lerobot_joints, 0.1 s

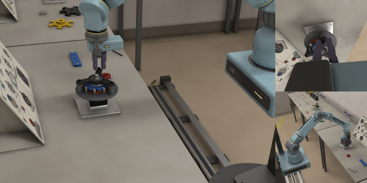R joints -14 52 -29 81 10 63 50, 664 -26 115, 0 0 -100, -100 -3 0, 14. Torso joints 532. Base. Camera 921 1213 743, -26 -83 -49, -96 29 2
{"j1.pos": -13.9, "j2.pos": 51.8, "j3.pos": -28.8, "j4.pos": 81.0, "j5.pos": 10.4, "j6.pos": 63.3, "j7.pos": 49.6, "grip.pos": 20, "t1.pos": 532.3, "forward.pos": 0.0, "left.pos": 0.0, "turn_left.pos": 0.0}

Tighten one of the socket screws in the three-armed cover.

{"j1.pos": -11.3, "j2.pos": 50.7, "j3.pos": -23.6, "j4.pos": 81.0, "j5.pos": 6.1, "j6.pos": 61.7, "j7.pos": 35.3, "grip.pos": 20, "t1.pos": 532.3, "forward.pos": 0.0, "left.pos": 0.0, "turn_left.pos": 0.0}
